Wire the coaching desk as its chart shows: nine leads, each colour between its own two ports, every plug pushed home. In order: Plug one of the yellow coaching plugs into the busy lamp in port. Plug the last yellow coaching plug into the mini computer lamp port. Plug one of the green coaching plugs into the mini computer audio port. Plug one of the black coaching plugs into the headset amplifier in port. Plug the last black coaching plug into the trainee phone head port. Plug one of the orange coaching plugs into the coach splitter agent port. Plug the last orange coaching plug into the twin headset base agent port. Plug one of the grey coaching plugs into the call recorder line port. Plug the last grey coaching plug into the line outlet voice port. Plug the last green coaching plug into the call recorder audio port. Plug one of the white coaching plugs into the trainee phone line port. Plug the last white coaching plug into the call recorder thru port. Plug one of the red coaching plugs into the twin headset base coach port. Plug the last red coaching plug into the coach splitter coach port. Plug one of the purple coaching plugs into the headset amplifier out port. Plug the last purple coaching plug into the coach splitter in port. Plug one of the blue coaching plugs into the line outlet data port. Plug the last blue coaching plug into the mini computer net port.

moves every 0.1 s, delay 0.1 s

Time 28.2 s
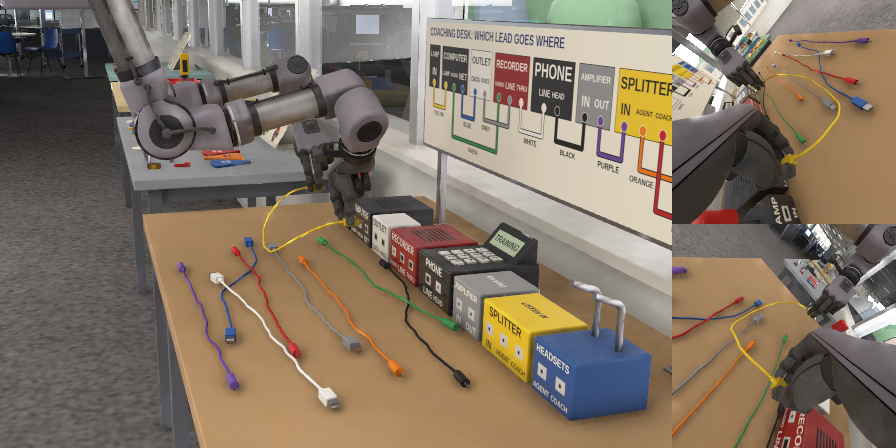C515 R506595620513599505468500595010t515535624i522560625m505559626r488543556l472540551e432548583 L488595693515599503477500597010t514466624i521442626m505441625r488457555l472460551e405548683

hold
hold
hold
hold
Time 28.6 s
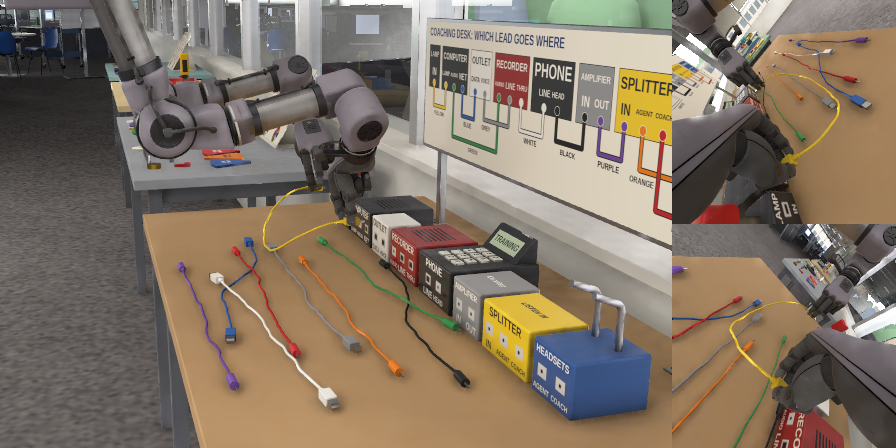C515 R506595620513599505468500595010t514535624i522560625m505559626r488543556l472540551e432548584 L488595693515599503477501597010t514466624i521442626m505441625r488457555l472460551e406548684

hold
hold
hold
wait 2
L500504501
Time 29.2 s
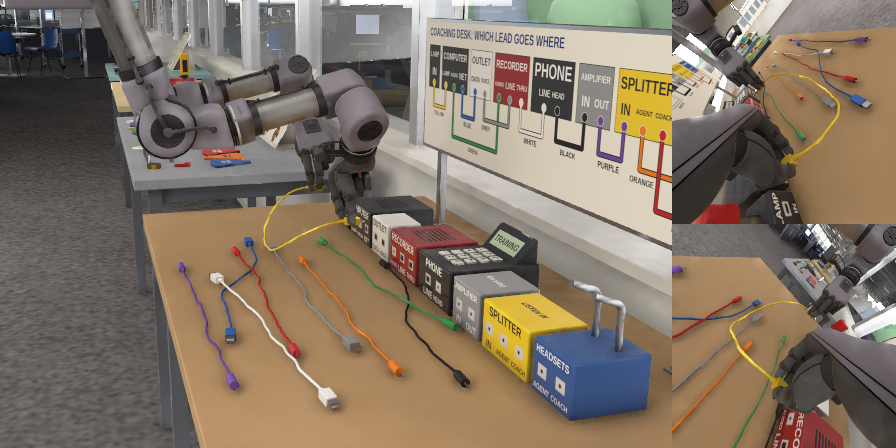C515 R506595620513599505468500595010t514535624i522560625m505559626r488543556l472540551e432548584 L488595693515599503477500597010t514466624i521442626m505441625r488457555l472460551e406548684

L500508503500499499500
L501515506500497499500
Rt504532485 L502522508501496499500
L506527511501496499500
